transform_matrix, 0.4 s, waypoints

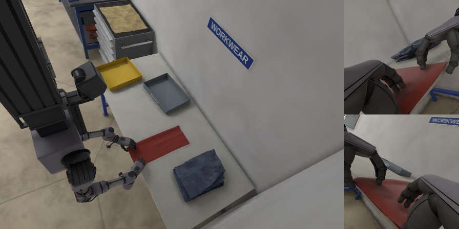R 391 -64 807, 31 43 -85, 75 43 49, 51, tips 15 14 124, 24 80 125, 5 80 125, -14 81 122, -35 81 110. L 391 64 805, 31 -43 -85, -75 44 -49, 52, tips 15 -13 124, 23 -80 125, 5 -80 125, -14 -80 122, -35 -81 110. Base. Camera 101 -626 2415, 39 43 -81, 86 -48 16
right matrix: -0.577 0.755 0.312 0.391 0.795 0.431 0.428 -0.064 0.189 0.495 -0.848 0.807; gripper: 0.051; thumb: 0.015 0.014 0.124; index: 0.024 0.080 0.125; middle: 0.005 0.080 0.125; ring: -0.014 0.081 0.122; little: -0.035 0.081 0.110
left matrix: -0.582 -0.752 0.310 0.391 -0.792 0.437 -0.426 0.064 0.185 -0.494 -0.850 0.805; gripper: 0.052; thumb: 0.015 -0.013 0.124; index: 0.023 -0.080 0.125; middle: 0.005 -0.080 0.125; ring: -0.014 -0.080 0.122; little: -0.035 -0.081 0.110
base: 0.000 0.000 0.000

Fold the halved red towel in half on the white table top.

right matrix: -0.577 0.755 0.311 0.401 0.795 0.431 0.427 -0.064 0.189 0.494 -0.849 0.820; gripper: 0.052; thumb: 0.014 0.014 0.124; index: 0.024 0.080 0.126; ring: -0.014 0.080 0.122
left matrix: -0.582 -0.753 0.307 0.401 -0.791 0.437 -0.428 0.065 0.188 -0.492 -0.850 0.818; middle: 0.005 -0.081 0.125; little: -0.035 -0.082 0.110
